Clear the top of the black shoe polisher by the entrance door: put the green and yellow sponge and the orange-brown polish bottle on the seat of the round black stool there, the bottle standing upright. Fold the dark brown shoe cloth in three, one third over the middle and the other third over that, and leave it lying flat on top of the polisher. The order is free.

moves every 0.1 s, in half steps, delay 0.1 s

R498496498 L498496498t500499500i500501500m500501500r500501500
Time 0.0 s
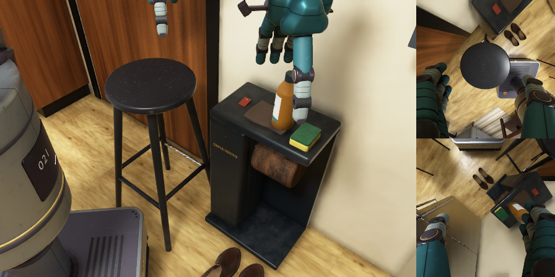C543 R544616423500600500492500600202t500381732i537616735m500616735r463616735e462481363 L463613516500600500509500400202t500620732i537383734m500383734r463383734e386449490

R497496490 L504498496500502500500t500494500i500506500m500506500r500506500
R493496477 L513498492500504500500t500488500i500512500m500512500r500512500
R491496457 L528500485500506500500t500489500i500512500m500512500r500512500
R487496441 L542502479500510500500t500491500i500511500m500511500r500511500
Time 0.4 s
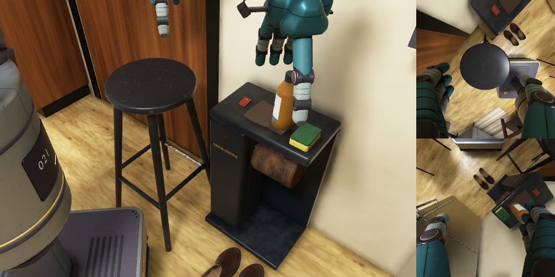C543 R543616421500600500492500600202t500381732i537616735m500616735r463616735e462480361 L465613515500600499507499400190t500611732i537393735m500393735r463393735e387449490

R485496425 L555506473502514500500t500493500i500511500m500511500r500511500
R482494414 L563506470502516500500t500494500i500511500m500511500r500511500
R481494406 L569506470502516498500t500494500i500511500m500511500r500511500
R479494406 L569506470500516498500t500493500i500511500m500511500r500511500
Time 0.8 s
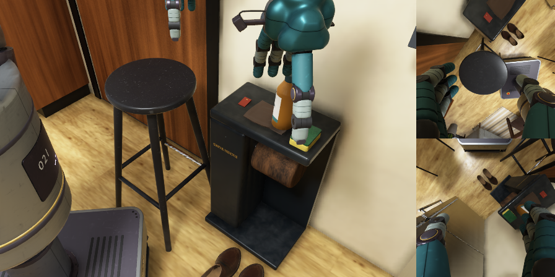C543 R540616403501600500491500600202t500381732i537616735m500616735r463616735e457473349 L479615509499600500495500400165t500601733i537408735m500408735r463408735e399452489

R479494408 L569508470500516498500t500492500i500511500m500511500r500511500
R479494408 L569508470500516498500t500491499i500511500m500511500r500511500
R479494408 L569506470502516496500t500491499i500505500m500505500r500505500
R479494408 L567506472502516496500t500490499i500504500m500504500r500504500
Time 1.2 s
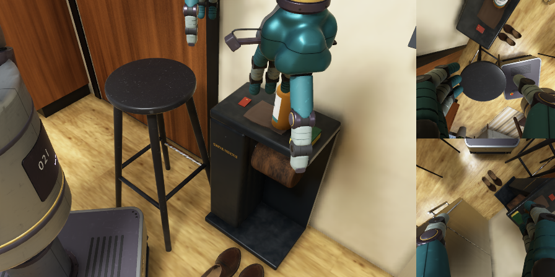C543 R536615387501600500491500600202t500381732i537616735m500616735r463616735e454469340 L492617504498600499485499401144t500593732i537420735m500420735r463420735e409456488

R482492414 L567506470500516496500t500490500
R485494423 L567506470500516496500t500499500
R488496437 L569506470500516496500t500492501i500506500m500506500r500506500
R490496453 L571506467502516498500t500497500i500501500m500501500r500501500
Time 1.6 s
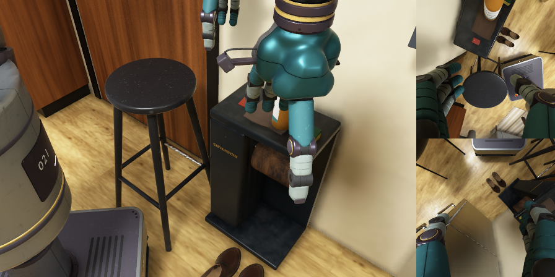C543 R533615370501600501491499600202t500381732i537616735m500616735r463616735e448465329 L506619498499600499473499404135t500585732i537422735m500422735r463422735e419461487

R493496473 L569508468502516498500t500493500i500502500m500502500r500502500
R497496488 L569508468500516496500t500499500i500497500m500497500r500497500
L567508472500516496500i500498500m500498500r500498500
L567508472500516496500
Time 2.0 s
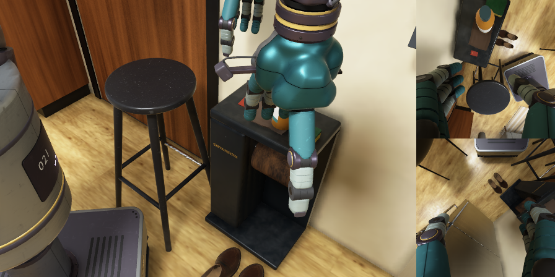C543 R532614365500600500492500600202t500381732i537616735m500616735r463616735e447464326 L523622490499600499461499408129t500581732i537423735m500423735r463423735e433469484

L569508470502516496500
L569508470502516498500
L571508471502516498500e551548492
L569508472500516496500
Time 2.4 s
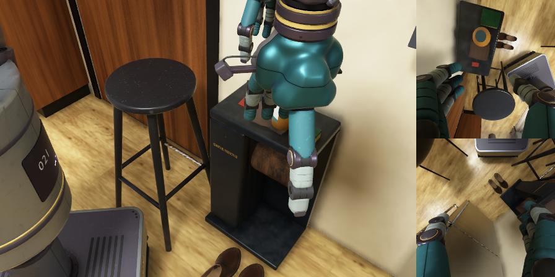C543 R532615365500600500492500600202t500381732i537616735m500616735r463616735e447464326 L535624485498600500451499413130t500581732i537423735m500423735r463423735e441475481

R498496498 L569508474500516496500
L569506472500516496500
L565506472502514496500
R498498498 L559504475502512496500
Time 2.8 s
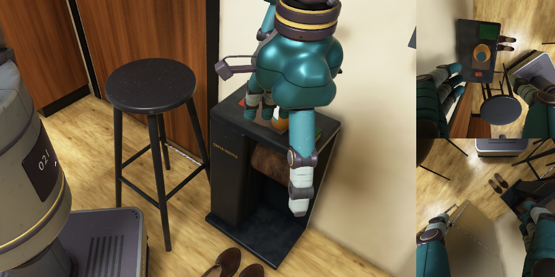C543 R532614365500600500492500600202t500381732i537616735m500616735r463616735e447464326 L552626479498600499440498420130t500581732i537423735m500423735r463423735e453488478

L546504478502510496500
L532502484500508496500
L519500490
hold
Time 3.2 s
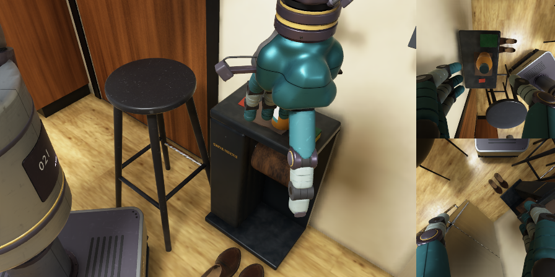C543 R532615365500600500492500600202t500381732i537616735m500616735r463616735e447464326 L560627476499600499436499423130t500581732i537423735m500423735r463423735e458493476

L500494500502500498500
hold
L498496498
hold
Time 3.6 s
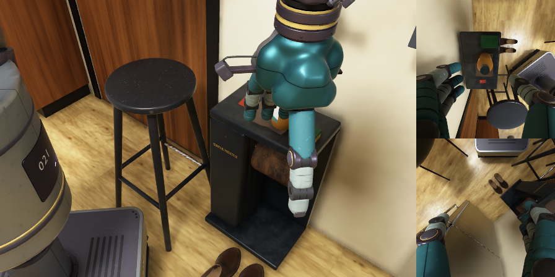C543 R532615365500600500492500600202t500381732i537616735m500616735r463616735e447464326 L560627475500600500436500423130t500581732i537423735m500423735r463423735e458493475

hold
R496494500
hold
hold
L498496500
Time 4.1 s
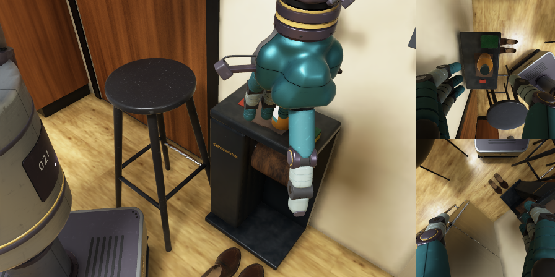C543 R531614365500600500492500600202t500381732i537616735m500616735r463616735e447464326 L560627475500600500436500423130t500581732i537423735m500423735r463423735e458493475

hold
L498498500
R498496498 L498506498
L498518498
L496534500
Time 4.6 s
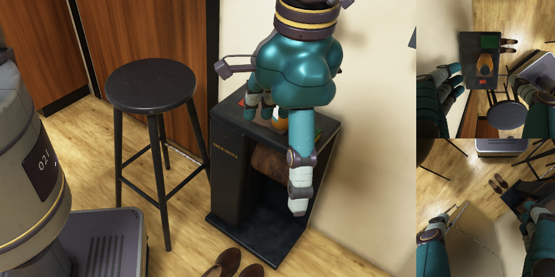C543 R531614365500600500492500600202t500381732i537616735m500616735r463616735e447464326 L560629475500600500436500423130t500581732i537423735m500423735r463423735e458493475

L496546500
L498556498
L500560498
L498564500500502498500
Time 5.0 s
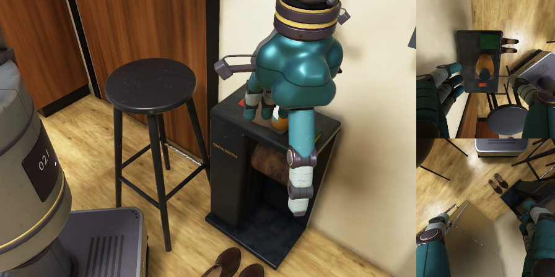C543 R531614365500600500492500600202t500381732i537616735m500616735r463616735e446464326 L560641475499600500436499423130t500581732i537423735m500423735r463423735e462500475

L498566500
L498564500
L498562498
L498556498
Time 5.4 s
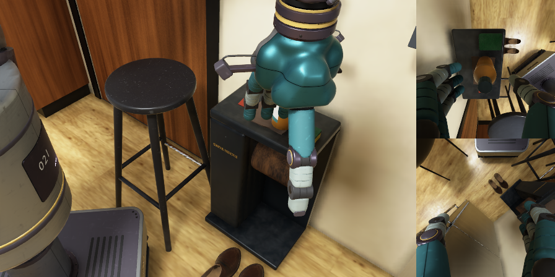C543 R531614365500600500492500600202t500381732i537616735m500616735r463616735e446464326 L560655476499600499435499424130t500581732i537423735m500423735r463423735e466508476

L498548500
L498534500
L498522500
hold
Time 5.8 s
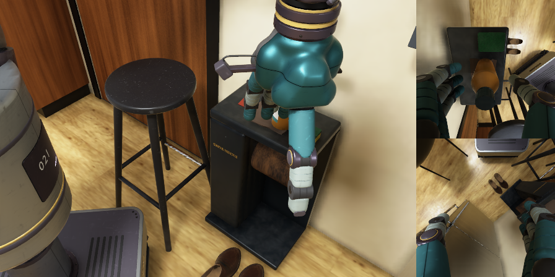C543 R531614365500600500492500600202t500381732i537616735m500616735r463616735e446464326 L560663476499600499435499424130t500581732i537423735m500423735r463423735e468512476

L496500500
hold
hold
hold
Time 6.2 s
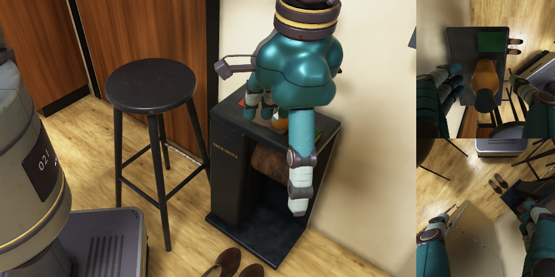C543 R531614365500600500492500600202t500381732i537616735m500616735r463616735e446464326 L560664476500600500435500424130t500581732i537423735m500423735r463423735e468513476

hold
L498494498
L498492498
hold
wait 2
